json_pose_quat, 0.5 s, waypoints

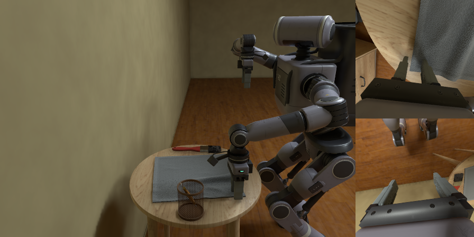R 311 -33 968, 0 0 -100, 0 100 0, 94. L 400 575 736, 0 2 -100, 14 -99 -2, 35. Camera 493 1407 1312, 11 -93 -35, -99 -11 -3
{"right": {"position": [0.311, -0.033, 0.968], "rotation": [0.000, 0.000, 1.000, 0.000], "gripper": 0.094}, "left": {"position": [0.400, 0.575, 0.736], "rotation": [0.010, -0.998, -0.068, 0.002], "gripper": 0.035}}

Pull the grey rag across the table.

{"right": {"position": [0.310, -0.033, 0.968]}, "left": {"position": [0.400, 0.575, 0.732], "rotation": [0.009, -0.997, -0.072, 0.005], "gripper": 0.005}}
